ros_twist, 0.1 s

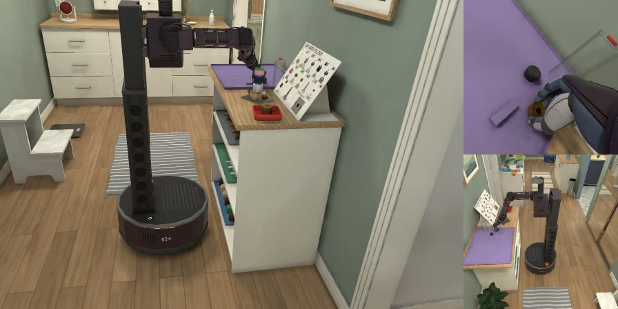R 548 110 878, 0 0 -100, 97 25 0, 23, tips 14 21 104, 20 56 105, 5 57 105, -8 34 52, -18 34 47. Base. Camera -34 -1785 1463, 21 86 -46, 98 -21 5

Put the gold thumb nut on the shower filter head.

twist: {linear: {x: -0.010, y: -0.015, z: 0.099}, angular: {x: 0.00, y: 0.00, z: 0.00}}
gripper: {position: 0.008}
thumb: {thumb_x: 0.000, thumb_y: 0.000, thumb_z: 0.000}
index: {index_x: 0.000, index_y: 0.000, index_z: 0.000}
middle: {middle_x: 0.000, middle_y: 0.000, middle_z: 0.000}
ring: {ring_x: 0.000, ring_y: 0.000, ring_z: 0.000}
little: {little_x: 0.000, little_y: 0.000, little_z: 0.000}
cmd_vel: {linear: {x: 0.000, y: 0.000}, angular: {z: 0.00}}
